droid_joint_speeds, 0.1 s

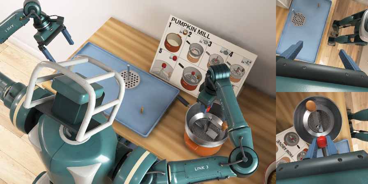R joints 108 53 -91 100 -77 101 -33, 455 -262 236, 0 0 -100, -99 16 0, 27. L joints 118 90 -89 114 -52 99 129, 322 332 286, 4 -50 -87, -100 -8 0, 109. Torso joints 395. Base. Camera -339 -433 1393, 50 30 -82, 56 -83 3

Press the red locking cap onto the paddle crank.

[-0.13, 0.16, -0.05, -0.07, -0.15, -0.10, -0.26, 0.99, 0.00, 0.00, 0.00, 0.00, 0.00, 0.00, 0.00, 0.01, 0.000, 0.000, 0.000, 0.00]
